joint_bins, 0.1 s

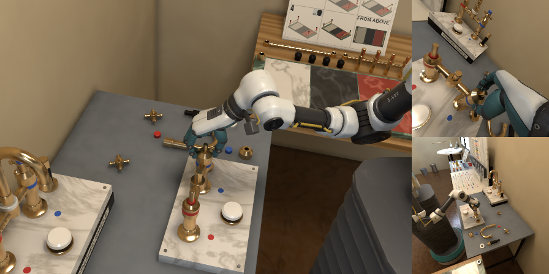R joints -7 29 123 17 -78 21, 404 -333 158, 0 0 -100, 100 -10 0, 31, tips 14 23 124, 23 71 125, 6 68 125, -10 43 56, -22 41 51. Torso joints 449. Base. Camera 531 430 938, -12 -72 -69, -99 8 8

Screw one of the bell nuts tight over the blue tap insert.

129 126 128 125 127 129 43 128 128 128 128 128 128 128 128 128 128 128 128 128 128 128 128 128 128 128
